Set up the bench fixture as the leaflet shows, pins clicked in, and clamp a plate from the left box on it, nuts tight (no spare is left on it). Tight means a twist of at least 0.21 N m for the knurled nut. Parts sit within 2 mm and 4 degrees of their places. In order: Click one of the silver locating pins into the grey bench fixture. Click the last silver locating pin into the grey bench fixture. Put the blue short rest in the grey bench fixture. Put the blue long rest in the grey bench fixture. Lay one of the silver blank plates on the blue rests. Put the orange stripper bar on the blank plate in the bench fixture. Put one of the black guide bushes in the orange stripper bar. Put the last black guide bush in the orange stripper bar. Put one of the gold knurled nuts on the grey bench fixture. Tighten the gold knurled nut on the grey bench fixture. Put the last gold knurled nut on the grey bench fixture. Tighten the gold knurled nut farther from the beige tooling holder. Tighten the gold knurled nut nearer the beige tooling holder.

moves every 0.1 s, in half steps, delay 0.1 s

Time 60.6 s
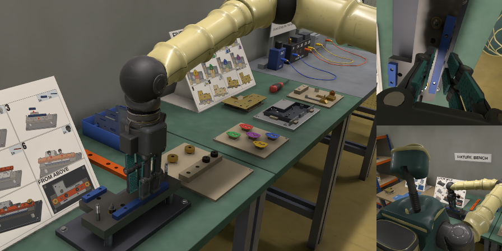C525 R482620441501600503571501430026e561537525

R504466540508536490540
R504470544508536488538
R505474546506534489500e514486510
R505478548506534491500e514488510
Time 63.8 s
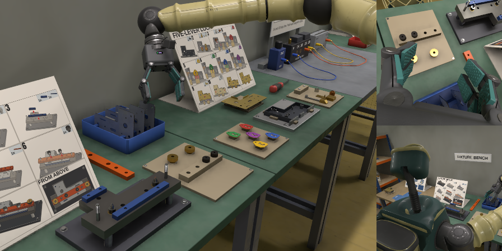C525 R489608530515574435403500478083e597545551

R500510551487536498500
R499510549488536500500
R498510551490536500500
R498514551490534500500
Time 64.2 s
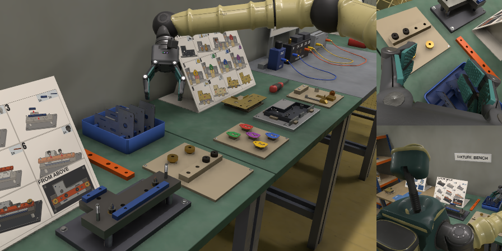C525 R488610542497568427400500505083e605549554

R495516550488534502500
R495516548489536504500
R495518550489536504500
R495520548489536504500
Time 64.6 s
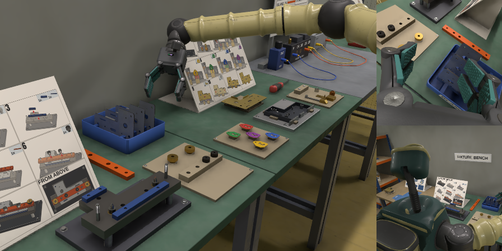C525 R487614553476561425405500531083e612555557

R490524545491536504500
R484530536491536506500e547578509
R481532526491534506500e546588505
R484532511493526505500e533562504
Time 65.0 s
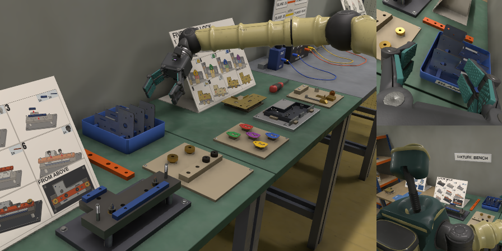C525 R484620561455555429416501554083e620567559

R484520493497516505500e521530502
R489508486498508502500e510518500
Re504506499
hold
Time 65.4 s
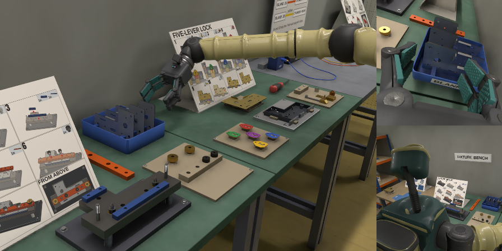C525 R482623560449553432420500560083e623571559

hold
hold
hold
R499496496
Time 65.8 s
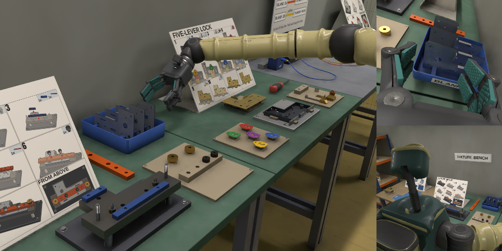C525 R482623560449552432420500560083e623571559

hold
hold
R500498498
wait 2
R494508491504502497495
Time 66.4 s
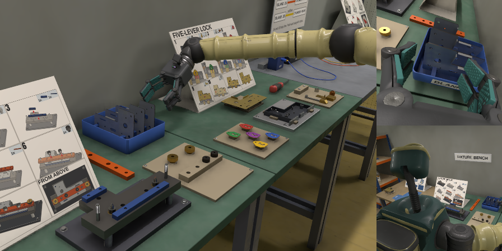C525 R482623560449552432420500560083e623571559

R488516482507504497500
R485518476
R485518476
R486518480502500500500
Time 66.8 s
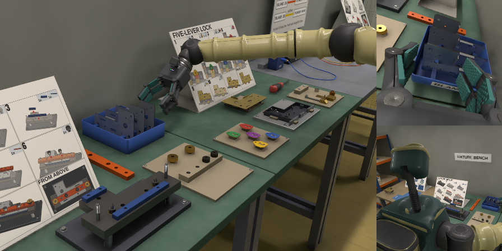C525 R480626556449555435421499561078e622571559

R489514484
R494506489
R497502494
hold
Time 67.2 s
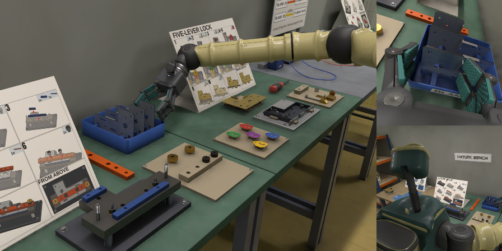C525 R478629554449556435421499561078e620572558

R500498498500500500496
hold
hold
hold
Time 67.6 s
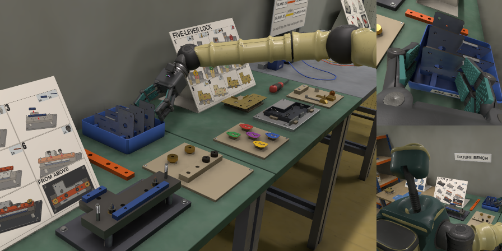C525 R478629554449556435421499561074e620572558

R500500500500500500460
R500500500500500500460
R500500498500500500460
R500500498500500500490
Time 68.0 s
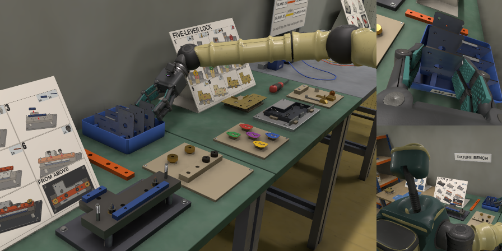C525 R478629554449556435421499561063e620572558

R500500498500500500490
R500500498500500500490
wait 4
R500486498
R500468498
R500448498
R502438498500498500500
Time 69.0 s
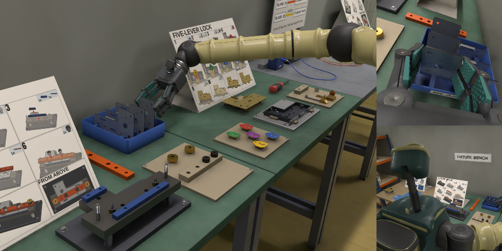C525 R478623554449556435421499562063e621569559

R502442498504490497500
R502452498506480497500
R499458496507472497500
R499462494509466496500
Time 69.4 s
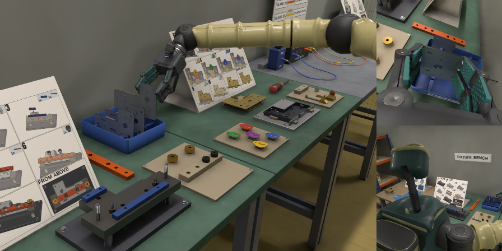C525 R478612553459559431414499551063e616563558

R500462492511464496500
R500464488511464496500
R499464486513464495500
R499466484513464495500
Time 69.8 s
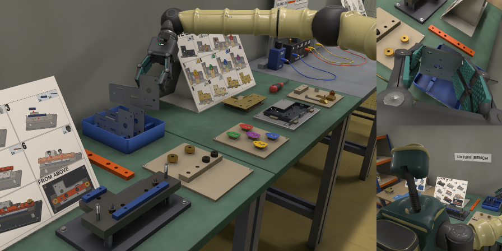C525 R478605552480566428404499526063e603557554

R499466482512462498500
R500470478512462500500
R499472476512464500500
R497472474512464500500
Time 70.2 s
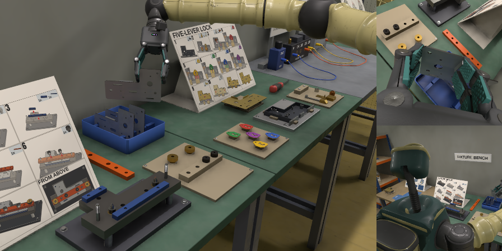C525 R478598547500573431400499499063e592551549

R497476472513464502500
R496478468513464502500
R497482466511464504500
R496482466511462504500
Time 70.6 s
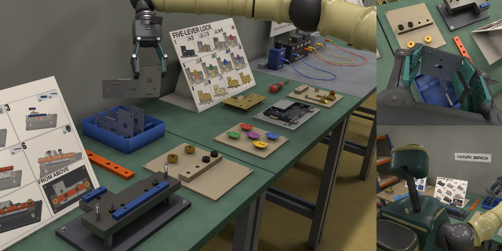C525 R478593541516579440404499473063e584546544

R496484468511464504500
R493488465511464504500
R495490464511464506500
R495490464510464508500
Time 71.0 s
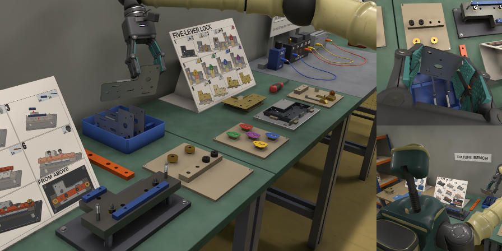C525 R477591534528584454415500447063e579541540

R496492466510466508500e485464485
R495494464510466508500e487462484
R493494465508466509500e486458482
R493496465508464509500e488458482
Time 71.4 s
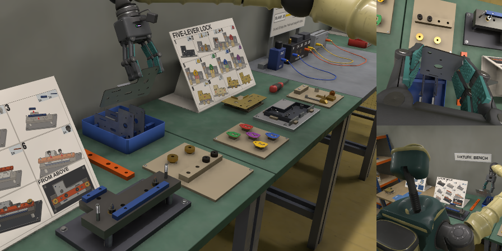C525 R475590526534589468432499427063e576534536

R495498464508466509500
R495498464506466511500
R493498465504466511500
R493500465504466511500
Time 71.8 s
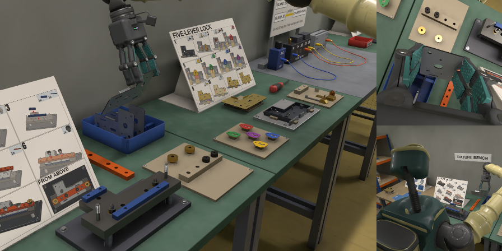C525 R474590519534592482454499411063e574529534

R493502465504466511500
R493502465504466511500
R493502465502464512500
R493502465502464512500
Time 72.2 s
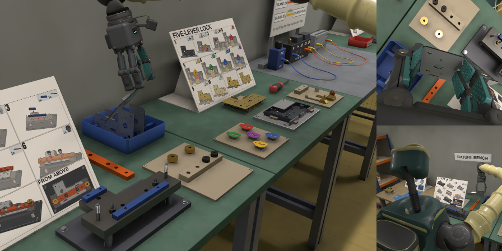C525 R473591511529595494480500402063e574526533

R493502465500466512500
R495504464500466510500
R493504465498466513500
R493504465498466513500
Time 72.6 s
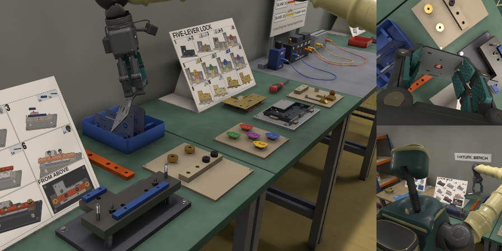C525 R471592503522598501506500400063e574525533

R493506465496466513500
R493506465496464511500
R493506465496464511500
R493506465496466511500
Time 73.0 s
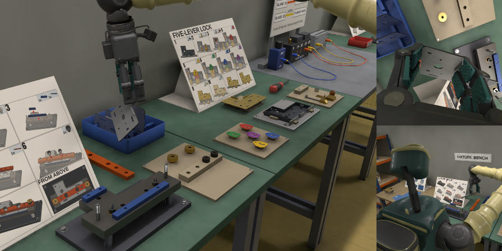C525 R469594496512599504533500406063e575526534

R495508464494466511500
R493508465494466511500
R493508463492464512500e502522508
R493508463492466510500
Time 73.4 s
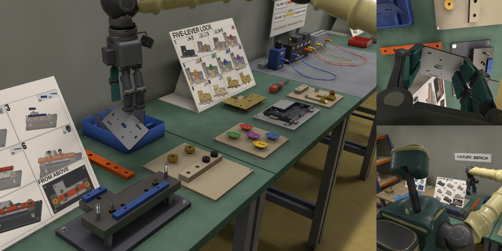C525 R468596488503600502557500418063e575528535

R493510465492466510500
R493508465491466508500
R495510464491464508500
R493508465489464508500
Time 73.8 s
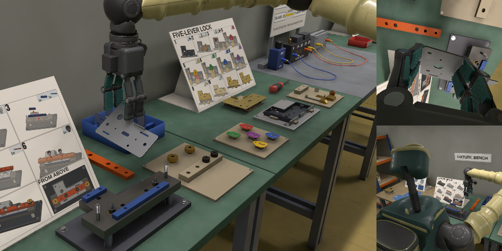C525 R466598480497600497576500436063e575533536

R493508465489466508500
R493510465489466506500
R495512464489466504500
R493510465489466504500
